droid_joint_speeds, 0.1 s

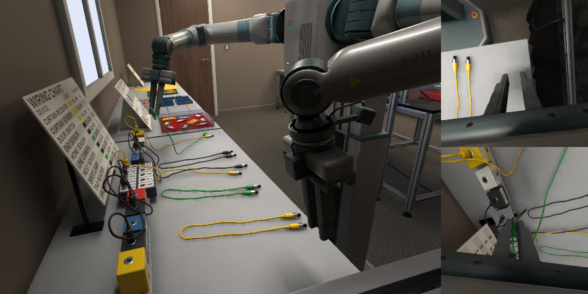R joints 90 55 -97 113 79 -66 -1, 620 -253 204, 27 19 -94, -86 49 -15, 13. L joints 100 87 -119 122 86 -81 36, 360 497 128, -17 0 -99, 0 100 0, 24. Torso joints 797. Base. Camera 624 841 447, -22 -90 -36, -96 26 -6

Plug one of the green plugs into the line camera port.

[-0.38, -0.21, 0.15, -0.28, -0.26, 0.68, 0.35, 1.00, 0.00, 0.00, 0.00, 0.00, 0.00, 0.01, 0.00, 0.81, 0.002, 0.000, 0.000, 0.00]
